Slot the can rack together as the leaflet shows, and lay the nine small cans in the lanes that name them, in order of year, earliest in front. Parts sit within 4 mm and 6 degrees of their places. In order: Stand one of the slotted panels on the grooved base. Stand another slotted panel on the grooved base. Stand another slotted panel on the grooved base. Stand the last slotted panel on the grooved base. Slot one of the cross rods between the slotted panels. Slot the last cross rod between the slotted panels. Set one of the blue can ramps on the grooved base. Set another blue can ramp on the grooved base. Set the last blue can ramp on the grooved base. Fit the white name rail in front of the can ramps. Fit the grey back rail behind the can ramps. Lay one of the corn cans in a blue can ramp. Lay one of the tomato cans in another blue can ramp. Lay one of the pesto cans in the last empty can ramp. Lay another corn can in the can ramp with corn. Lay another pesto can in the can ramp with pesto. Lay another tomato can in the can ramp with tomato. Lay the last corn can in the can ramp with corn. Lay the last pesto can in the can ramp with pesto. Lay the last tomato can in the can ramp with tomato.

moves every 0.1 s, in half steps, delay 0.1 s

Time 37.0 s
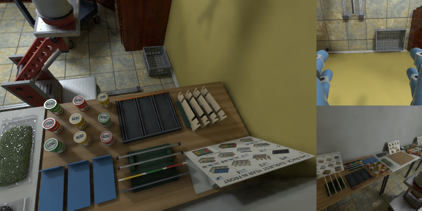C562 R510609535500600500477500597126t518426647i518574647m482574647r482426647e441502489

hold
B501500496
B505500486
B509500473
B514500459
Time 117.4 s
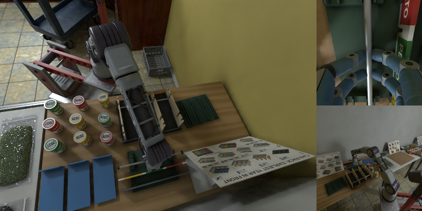C562 R515681272500600500523500403004t518490645i518510646m482510645r482490645e474581348

R500498500i500479489
Rm500480490
Rt500513494r500520490
R501500498
R501494498
R500476500
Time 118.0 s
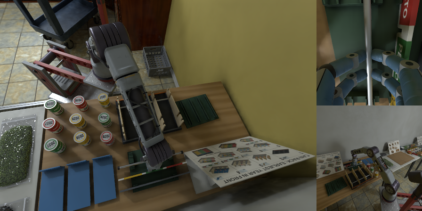C562 R515681271500600501523501403004t518490645i518510645m482510645r482490645e474581348

R500454500
R499446498
R500452500
R500472500
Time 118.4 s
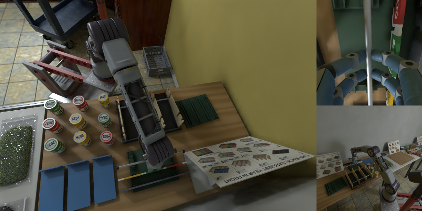C562 R515671271500600500523500403004t518490645i518510645m482510645r482490645e473578351

hold
R500500500
hold
R501496502
R500476515
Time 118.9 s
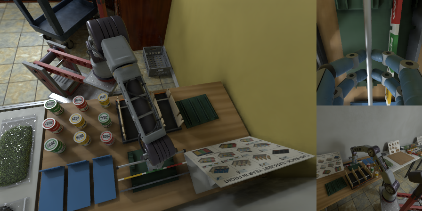C562 R515669271500600500523500403004t518490645i518510645m482510645r482490645e473578351

R501454531
R501434546500498500500
R502428556
R502432570500498500500
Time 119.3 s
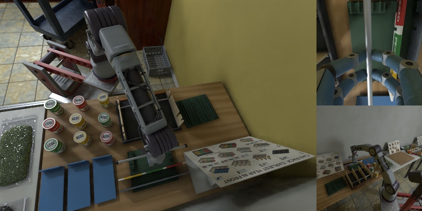C562 R515659279500600500524500403004t518490645i518510645m482510645r482490645e470570360

R504448584
R502472593502498499500
R501498596502496499500
R501522591
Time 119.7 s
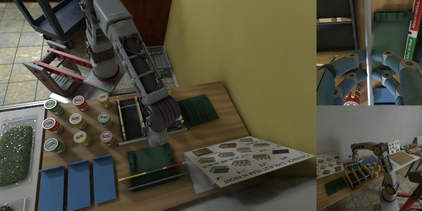C562 R515650297500600500525500403004t518490645i518510645m482510645r482490645e465560375

R504536586
R502540570501498502500
R499536554
R499522532
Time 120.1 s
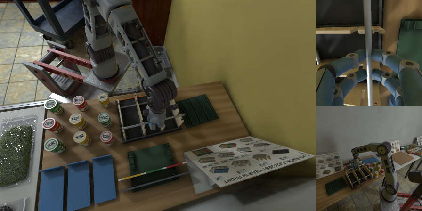C562 R515657314500600500527500404004t518490645i518510645m482510645r482490645e463556384

R499506511
hold
hold
R493500498501500498500
R485502498503502495500
